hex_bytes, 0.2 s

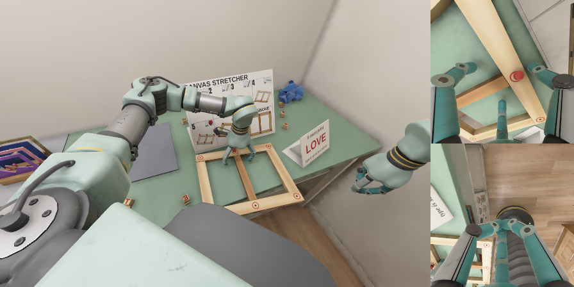R 454 468 226, -1 100 1, -20 1 -98, 0, tips 0 -6 146, 4 3 147, -5 3 147. L 88 540 413, 0 100 0, -20 0 98, 99, tips 0 58 147, 50 -29 147, -50 -29 147. Base. Head 27 48. Camera 1420, 0 75 66, 100 0 0

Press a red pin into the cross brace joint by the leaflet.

800800800800800800A998008008008008008008008008007FE80E7C88008008004CD800800800800800800800800800800800800800800
